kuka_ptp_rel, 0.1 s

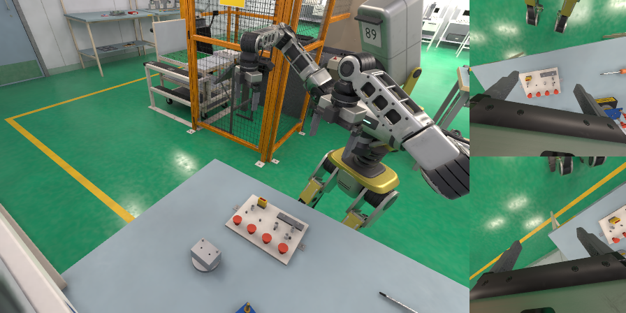R joints -19 125 35 105 -55 92 -148, 376 -318 261, 0 0 -100, 0 100 0, 110. L joints 107 22 -67 104 -66 114 -90, 337 56 286, 0 0 -100, 0 100 0, 110. Torso joints 380. Base. Camera 866 385 647, -43 -66 -61, -86 51 6

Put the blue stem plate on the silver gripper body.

R: PTP_REL {A1 0.18, A2 -0.16, A3 -0.04, A4 0.13, A5 -0.05, A6 0.07, A7 0.03}
L: PTP_REL {A1 0.08, A2 -0.06, A3 0.02, A4 0.08, A5 0.07, A6 -0.01, A7 0.16}
SET_base({forward 23.9, left -0.9, turn_left -3.14})
